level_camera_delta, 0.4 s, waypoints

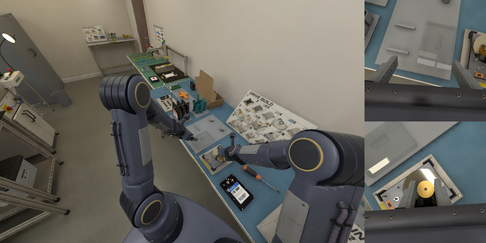R 249 657 392, 0 82 57, 100 0 0, 32. L 51 610 486, 49 76 42, 65 0 -76, 101. Camera 736, 0 71 70, 100 0 0

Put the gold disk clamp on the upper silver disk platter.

R492519503501499500489 L501500500500500500500
